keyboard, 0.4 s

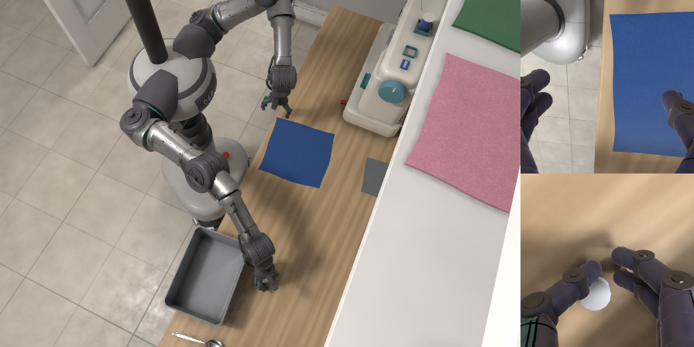R 27 1042 96, 15 91 -39, -85 -8 -52, 6, tips 0 -9 96, 8 8 97, -8 8 97. L 53 973 598, -6 100 3, 90 7 -42, 64, tips 0 38 96, 8 -38 97, -8 -38 97. Camera 1845, 0 93 37, 100 0 0

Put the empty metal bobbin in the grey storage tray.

R> a4 r5 w8 i4 q1 j2 z10 thumb 0 -3 0 index 0 3 0 middle 0 3 0
